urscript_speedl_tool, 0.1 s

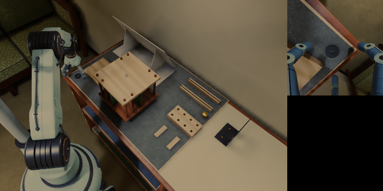R -418 1005 850, -9 100 2, -82 -8 57, 112, tips 0 -66 147, 55 32 147, -54 31 147. Base. Camera 1876, 0 83 56, 100 0 0

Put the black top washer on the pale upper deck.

speedl(in_tool([-0.008, 0.002, 0.019, 0.16, -0.12, -0.16]), a=5)
rq_move(85)
set_thumb([0.000, 0.023, 0.000])
set_index([-0.029, -0.021, 0.000])
set_middle([0.032, -0.018, 0.000])
set_base([0.000, 0.000, 0.00])
